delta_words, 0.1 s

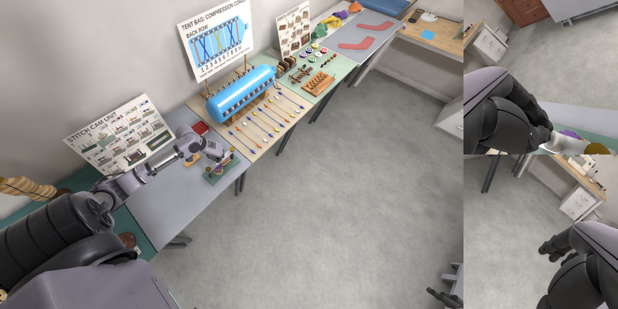R 509 587 -157, 0 100 0, 71 0 71, 96, tips 15 -12 123, 26 105 124, 5 106 125, -16 106 122, -40 102 103. L -76 765 374, 0 100 2, -100 0 0, 0, tips 15 -46 123, 21 -53 125, 5 -49 124, -11 -40 61, -27 -38 55. Base. Head 45 62. Camera 916, 0 88 47, 100 0 0

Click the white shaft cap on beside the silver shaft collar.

R right 0 L left 1 down 5t504474486i499516493m500511494r500499497l500500498 B500500500 E501499
